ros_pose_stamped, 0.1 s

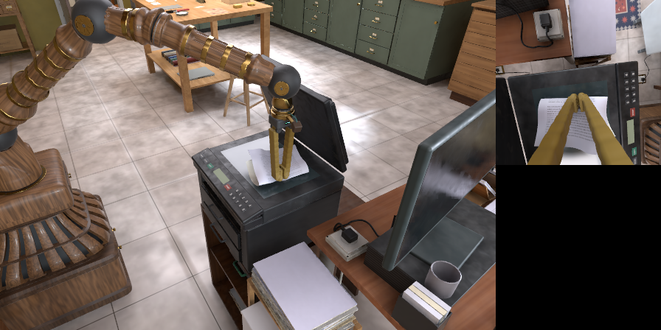R 842 -722 882, 0 1 -100, -100 -1 0, 0. Camera 311 -1480 1585, 38 71 -59, 87 -49 -3
pose: {position: {x: 0.8415, y: -0.7218, z: 0.8817}, orientation: {x: -0.712, y: 0.703, z: 0.001, w: 0.002}}
gripper: {position: 0.0000}

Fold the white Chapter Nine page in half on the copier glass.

pose: {position: {x: 0.8392, y: -0.7252, z: 0.8713}, orientation: {x: -0.712, y: 0.703, z: 0.001, w: 0.002}}
gripper: {position: 0.0001}
